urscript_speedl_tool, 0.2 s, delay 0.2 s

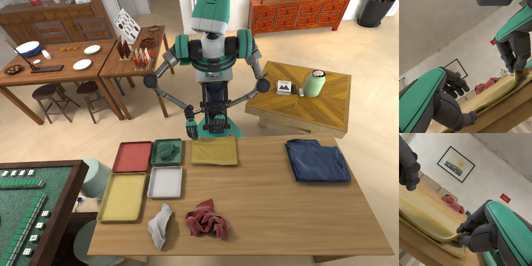R -124 1064 794, 12 69 -71, 11 -72 -68, 0, tips 14 37 125, 24 50 126, 4 49 126, -13 47 122, -27 49 109. L 13 1065 836, -19 50 -85, 11 87 49, 40, tips 15 -19 124, 21 -74 125, 4 -74 125, -13 -75 122, -27 -77 109. Base. Camera 1108, -7 79 61, 100 9 0

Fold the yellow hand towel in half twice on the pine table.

speedl(in_tool([-0.002, -0.009, 0.000, 0.00, 0.00, 0.00]), a=5) # right
rq_move(255) # right
set_thumb([0.000, 0.000, 0.000]) # right
set_index([0.000, 0.000, 0.000]) # right
set_middle([0.000, 0.000, 0.000]) # right
set_ring([0.000, 0.000, 0.000]) # right
set_little([0.000, 0.000, 0.000]) # right
speedl(in_tool([0.000, 0.000, 0.000, 0.00, 0.00, 0.00]), a=5) # left
rq_move(150) # left
set_thumb([0.000, 0.000, 0.000]) # left
set_index([0.000, 0.000, 0.000]) # left
set_middle([0.000, 0.000, 0.000]) # left
set_ring([0.000, 0.000, 0.000]) # left
set_little([0.000, 0.000, 0.000]) # left
set_base([0.000, 0.000, 0.00])
